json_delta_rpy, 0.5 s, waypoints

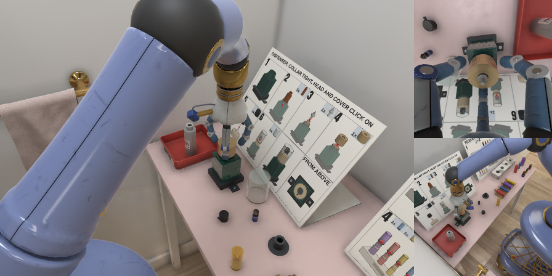R 471 341 123, 0 0 -100, 48 88 0, 62, tips 0 -39 147, 34 20 147, -34 20 147. Base. Camera 223 -201 641, 26 72 -64, 94 -34 -1

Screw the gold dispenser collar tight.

{"arm": {"position": {"x": 0.4, "y": 0.2, "z": 0.6}, "rotation": {"roll": 0.0, "pitch": 0.0, "yaw": 60.5}, "index": {"index_x": -0.1, "index_y": 0.0, "index_z": 0.1}, "middle": {"middle_x": 0.1, "middle_y": 0.0, "middle_z": 0.1}}, "base": {"forward": 0.2, "left": 0.4, "turn_left": 0.0}}
